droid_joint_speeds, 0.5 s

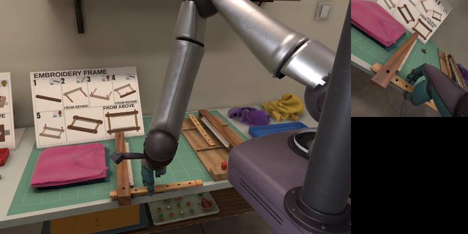R joints -26 62 27 116 64 -55 -23, 382 264 23, -1 0 -100, 99 -15 -1, 19, tips 15 29 124, 24 62 125, 5 63 125, -10 43 56, -22 42 51. Torso joints 771. Base. Camera -244 441 538, 85 -35 -40, -37 -93 2

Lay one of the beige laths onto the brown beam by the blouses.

[-0.01, 0.01, 0.00, -0.01, 0.00, 0.00, 0.00, 0.96, -0.003, -0.032, 0.012, 0.003, 0.016, 0.005, 0.000, 0.016, 0.008, 0.000, 0.000, 0.000, 0.000, 0.000, 0.000, 0.000, 0.000, 0.000, 0.000]
